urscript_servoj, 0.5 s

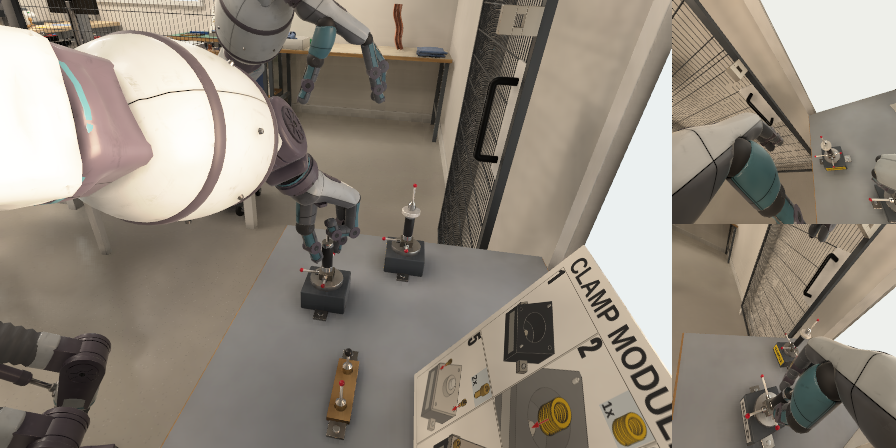R joints -18 129 51 121 74 -45 55, 713 -157 113, 0 0 -100, 93 38 0, 11, tips 21 36 153, 25 79 155, 9 56 88. L joints 120 21 -48 101 52 -115 56, 774 14 335, 0 0 -100, -100 0 0, 119, tips 21 14 152, 30 -130 154, 6 -130 154. Torso joints 287. Base. Camera 582 -694 496, 22 83 -52, 97 -24 3
servoj([-0.3074, 2.2545, 0.8851, 2.1078, 1.2866, -0.7848, 0.9566]) # right
rq_move(232) # right
set_thumb([0.021, 0.036, 0.153]) # right
set_index([0.025, 0.079, 0.155]) # right
set_middle([0.009, 0.056, 0.088]) # right
servoj([2.0965, 0.3678, -0.8434, 1.7542, 0.8989, -2.0015, 0.9726]) # left
rq_move(0) # left
set_thumb([0.021, 0.014, 0.152]) # left
set_index([0.030, -0.130, 0.154]) # left
set_middle([0.006, -0.130, 0.154]) # left
set_torso([0.287])
set_base([0.000, 0.000, 0.0000])

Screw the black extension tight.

rq_move(255) # right
set_thumb([0.012, 0.051, 0.153]) # right
set_index([0.035, 0.064, 0.154]) # right
